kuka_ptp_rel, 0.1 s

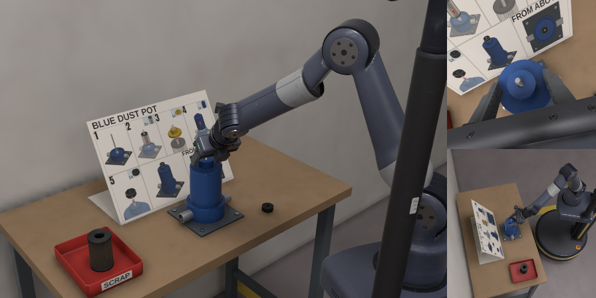R joints -44 37 88 -49 29 -107, 529 341 186, 64 10 -76, 17 -99 1, 64. Torso joints 512. Camera -720 712 866, 85 -28 -45, -31 -95 2

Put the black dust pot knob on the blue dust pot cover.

PTP_REL {A1 -0.08, A2 -1.73, A3 -0.47, A4 3.91, A5 2.78, A6 -3.42}
